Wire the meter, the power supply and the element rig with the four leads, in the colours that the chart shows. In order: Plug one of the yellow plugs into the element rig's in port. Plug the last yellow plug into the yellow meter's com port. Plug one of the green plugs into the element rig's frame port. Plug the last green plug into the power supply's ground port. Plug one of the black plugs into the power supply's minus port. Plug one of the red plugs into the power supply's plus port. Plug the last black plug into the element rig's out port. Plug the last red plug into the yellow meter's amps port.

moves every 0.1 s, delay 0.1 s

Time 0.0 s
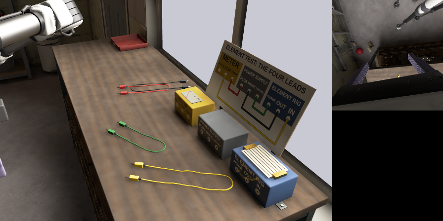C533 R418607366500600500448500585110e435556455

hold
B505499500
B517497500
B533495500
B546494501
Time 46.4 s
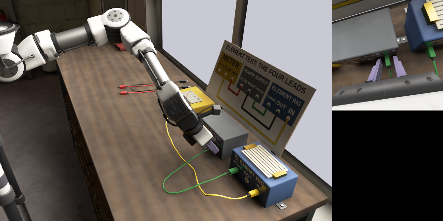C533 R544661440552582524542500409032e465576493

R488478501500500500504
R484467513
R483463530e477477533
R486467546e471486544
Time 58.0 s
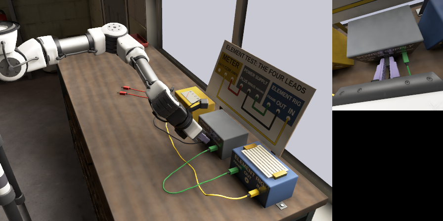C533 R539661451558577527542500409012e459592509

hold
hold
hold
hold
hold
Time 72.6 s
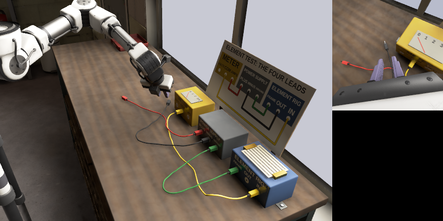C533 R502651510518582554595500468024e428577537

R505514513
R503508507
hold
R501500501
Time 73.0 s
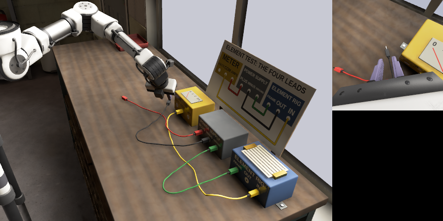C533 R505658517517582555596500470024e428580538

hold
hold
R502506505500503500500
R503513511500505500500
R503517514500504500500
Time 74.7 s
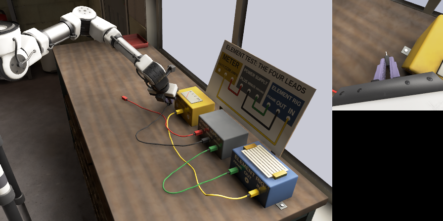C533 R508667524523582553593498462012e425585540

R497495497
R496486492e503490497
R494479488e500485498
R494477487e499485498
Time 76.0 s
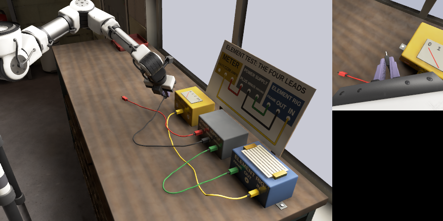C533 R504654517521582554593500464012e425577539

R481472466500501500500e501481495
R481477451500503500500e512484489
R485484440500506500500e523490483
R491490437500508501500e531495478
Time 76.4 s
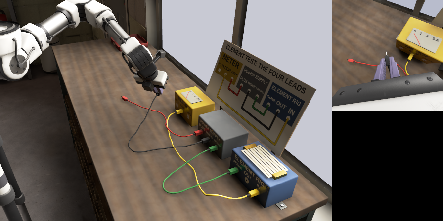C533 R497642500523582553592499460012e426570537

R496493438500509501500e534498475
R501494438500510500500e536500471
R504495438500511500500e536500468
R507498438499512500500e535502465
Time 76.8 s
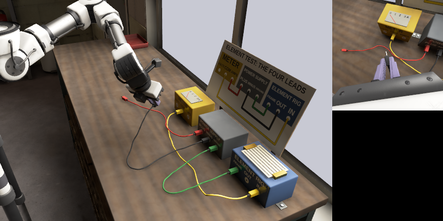C533 R496639473530581549585500448012e440569526

R510501439499513500500e534505461
R514502439500513500500e532504460
R516501439500513500500
R519501438500513500500
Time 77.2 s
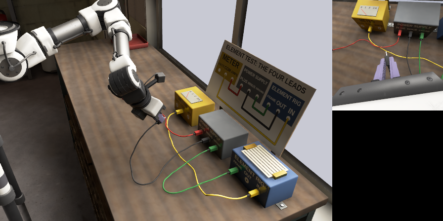C533 R501639446539582543574500433012e455570509

R523503437499513500500
R528506441499513500500e520508454
R533509446500513499500e516508457
R537513450500512499500e514513458
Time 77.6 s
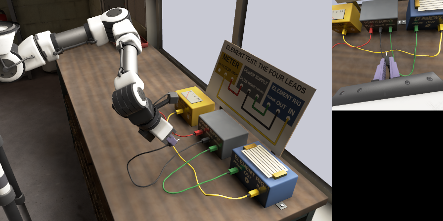C533 R512641420545582535560501420012e466574489

R540518454499511499500e511515462
R545521460499510499500
R548524468499509500500
R548527480499507499500
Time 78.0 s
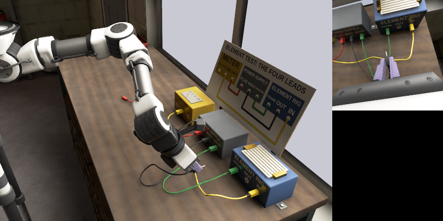C533 R527648403550582528548501413012e472580471

R547529492500505499500
R541524501
R533517507e500511490
R524509509
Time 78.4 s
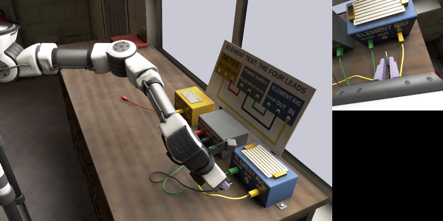C533 R546659398551582525542501409012e473591460

R516503508
R510501505
R506500503
R503500501
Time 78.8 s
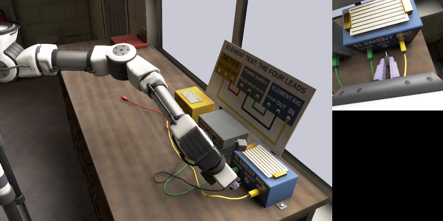C533 R554661400552582524542500409012e473593458

hold
hold
R503500502
R506500504
R506500503
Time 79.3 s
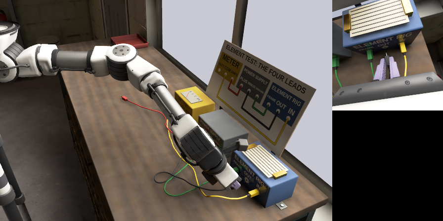C533 R555661401552582524542500409012e473593458

R505500502
R504499501
R504499501
R504500501
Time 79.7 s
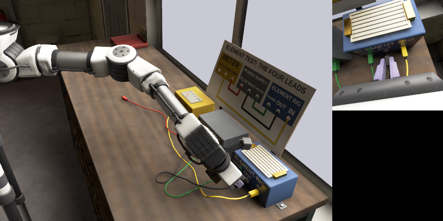C533 R557661402552582524542500409012e473593458

R505500502
R506499503
R507499503
R507499503500500498500
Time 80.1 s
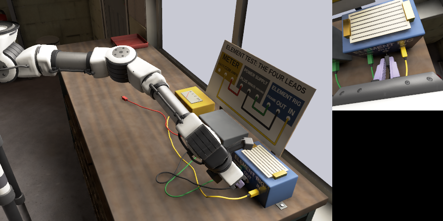C533 R557661402551583524542501409012e473594457

hold
hold
R504500503
R501500502
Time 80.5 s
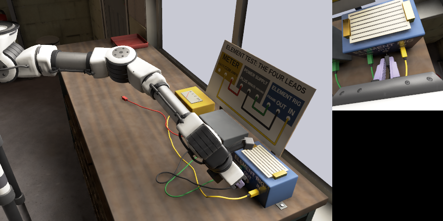C533 R557661402551583524542501409012e473594457

R499500501
R496499500
R495499499
R496500498
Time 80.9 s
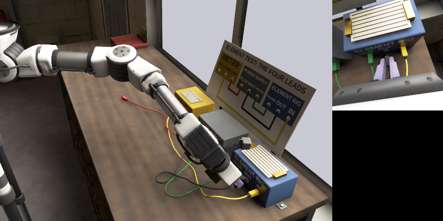C533 R556661402552582524542500409012e473594458

R498500499
hold
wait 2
R501500501
R503500501
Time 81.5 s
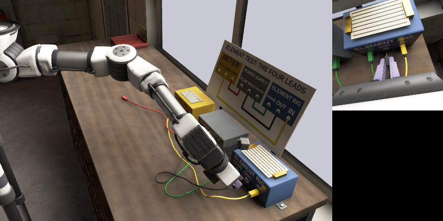C533 R556661401552582524542500409012e473593458

R504500502
R504500502
R503500502
R503500501
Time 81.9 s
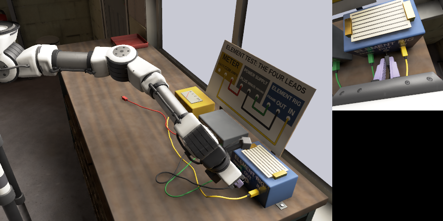C533 R557661402552582524542500409012e473594458

R504500501
R506499501
R507500502
R508500503
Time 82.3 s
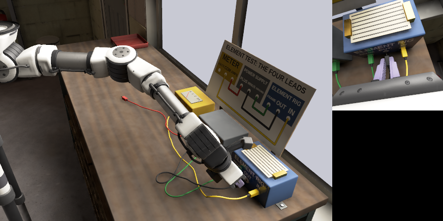C533 R557661402551582524542500409012e473594457

R508500504
hold
hold
R505500503
R502500501
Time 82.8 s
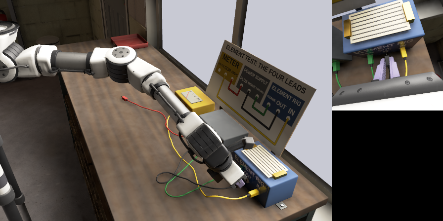C533 R557661402550583524542501409012e473594457

R499500500e501496502
R497500499e500496501
R496500498e500498501
R496500498e500500501
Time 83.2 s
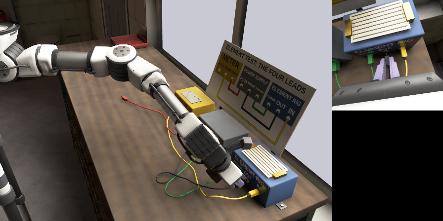C533 R557661402552582524542500409012e473593458

Re500500501
hold
hold
R500501500
R500502500
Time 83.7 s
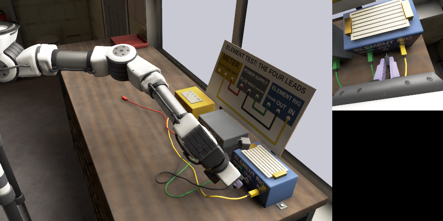C533 R556661401552582524542500409012e473593458

R501502500
R502502501
R503501501
R504500501
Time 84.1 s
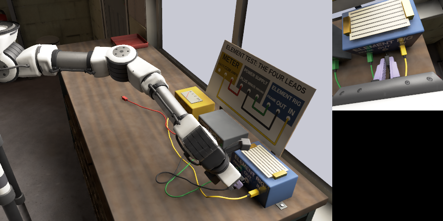C533 R556662401552582524542500409012e473594458

R504500501
R504500502
R504500503
R505500503
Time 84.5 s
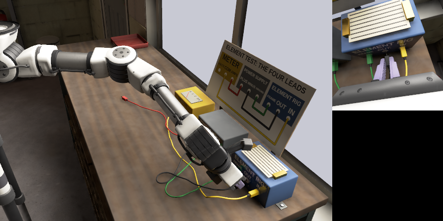C533 R557662401552582524542500409012e473594457

R507500504
R509501504
R509501505
hold
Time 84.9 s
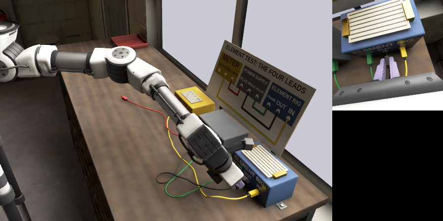C533 R558662401551583524542501409012e473594456

hold
R505501504
R502500502
R499500501
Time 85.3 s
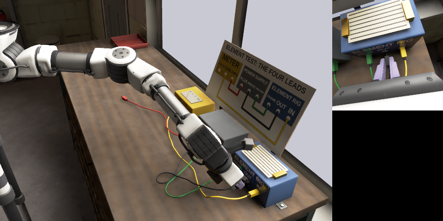C533 R558662401551582524542500409012e473594457

R496500500
R494500499
R495500498
hold
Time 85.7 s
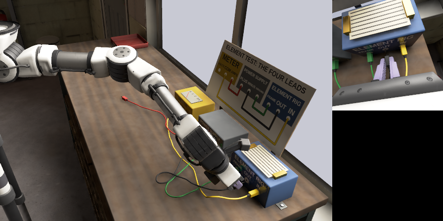C533 R556662401552582524542500409012e473594458

hold
hold
R501498500
R501496500
R501495500
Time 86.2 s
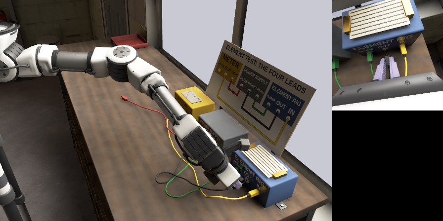C533 R556661401552582524542500409012e473594458

R501496501
R503498502e500496500
R505499503
R504500502
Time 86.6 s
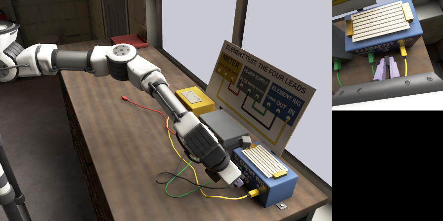C533 R556660401552582524542500409012e473593458

R503501502
R503500502
R504500502
R504500502
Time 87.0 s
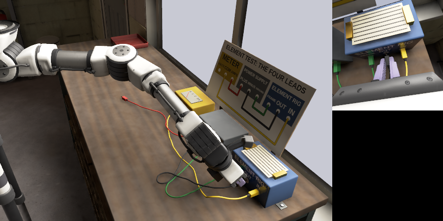C533 R558660402552582524542500409012e473593458

R504500502
R504500502
hold
hold
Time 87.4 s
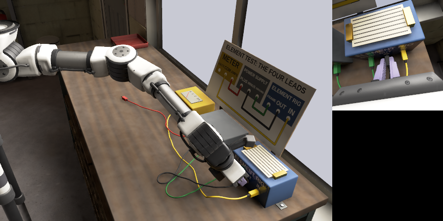C533 R559660403552582524542500409012e473593457

R505500502
R508501504
R509501505
R511501505
R510501505
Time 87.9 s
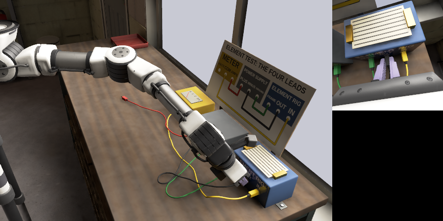C533 R560660403551582524542500409012e473594456

R509500504
R507500503
R504501501
R502500500
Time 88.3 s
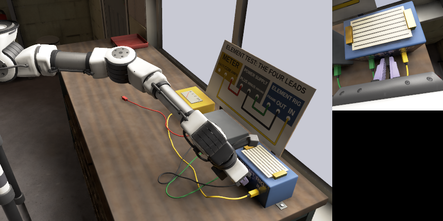C533 R560660403551583524542501409012e473594456

R501500500
hold
hold
R501500500500500500520
hold
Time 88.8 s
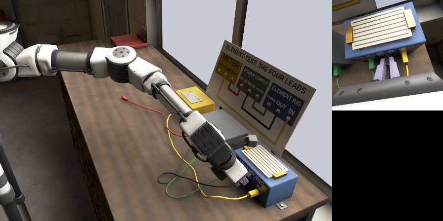C533 R560660403552582524542500409012e473594457

hold
hold
hold
hold
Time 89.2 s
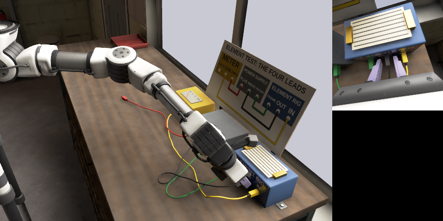C533 R561660403552582524542500409032e473594456

R499499500
R494490500
R486480502500500499504e500482515
R477471513500499500500
R470468526500497500500
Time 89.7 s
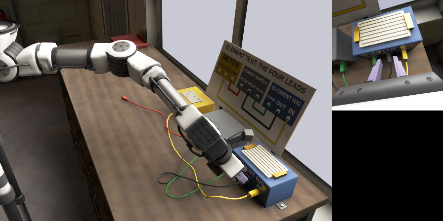C533 R556654404553581524542500409032e473590459

R466471540500490500500
R463477549500484501500e491477542
R463484552500479501500e489479538
R463487553500476501500e489485534
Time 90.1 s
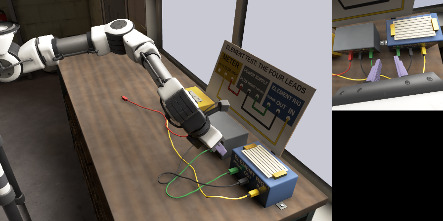C533 R542643421548582532557500418036e470580478

R463490555500474501500e488489534
R462493556500472501500e487492533
R462495555500470501500e487496531
R462496553501469501500e485488527
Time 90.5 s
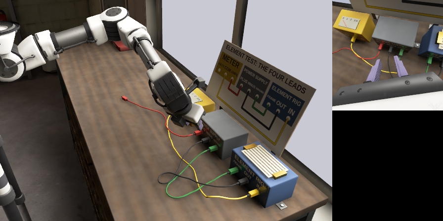C533 R525639445532582548584499445036e465574493

R461496554501468501500e482481526
R460496555500468501500e479486530
R461498554500468501500e478494533
R463500552500468501500e477499533
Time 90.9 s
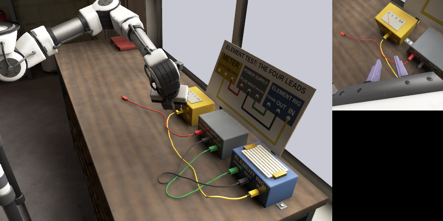C533 R509637468507582557599500488036e457569506

R462501552501469501500e473488530
R460503553501470500500e468483529
R459506554500472500500e465490532
R461510554500473501500e464499533
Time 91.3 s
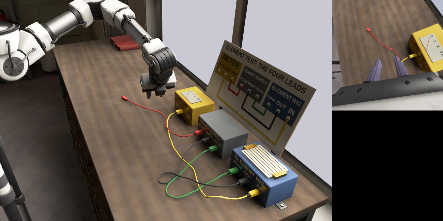C533 R492638490482582555595499532036e445564519

R464513552500475501500e464503531
R465517549500478500500e464507529
R465521547500484500500e464507526
R466525544500489501500e466507522
